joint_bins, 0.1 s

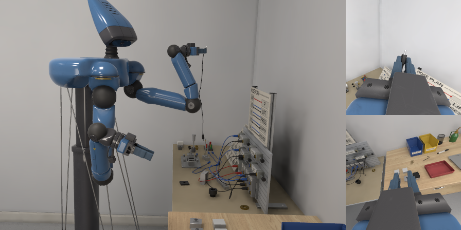R joints 72 9 138 70 -104 -33, 376 -470 397, 92 13 -38, 14 -99 0, 24. L joints -1 73 136 -53 -106 -23, 464 377 816, 65 76 4, 76 -65 0, 14. Torso joints 720. Base. Camera 724 -1736 785, -20 97 -17, 98 21 3

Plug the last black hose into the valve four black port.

128 128 129 128 128 128 64 129 128 128 129 127 128 0 128 127 124 128
